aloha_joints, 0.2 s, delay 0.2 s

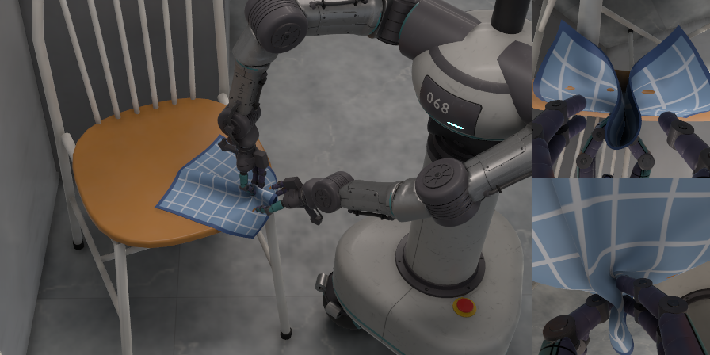R joints 111 20 -14 103 -130 21 -82, 273 -280 483, -3 20 -98, -99 -16 0, 0, tips 0 -7 96, 8 2 97, -8 2 97. L joints 62 -20 63 54 61 10 107, 270 -244 480, 12 -78 -61, 99 16 0, 47, tips 0 30 96, 8 -28 97, -8 -28 97. Torso joints 26. Camera 1103 512 1730, -51 -46 -73, -69 72 2
[1.076, -0.358, 1.091, 0.943, 1.065, 0.179, 1.871, 0.56, 0.000, 0.030, 0.096, 0.008, -0.028, 0.097, -0.008, -0.028, 0.097, 1.942, 0.342, -0.249, 1.790, -2.269, 0.375, -1.427, 0.00, 0.000, -0.007, 0.096, 0.008, 0.002, 0.097, -0.008, 0.002, 0.097, 0.026]

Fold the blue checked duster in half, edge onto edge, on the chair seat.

[1.086, -0.391, 1.070, 0.901, 1.175, 0.167, 1.795, 0.43, 0.000, 0.026, 0.096, 0.008, -0.023, 0.096, -0.008, -0.023, 0.096, 1.950, 0.340, -0.253, 1.795, -2.270, 0.378, -1.426, 0.00, 0.000, 0.006, 0.090, 0.008, -0.007, 0.093, -0.008, -0.008, 0.092, 0.024]
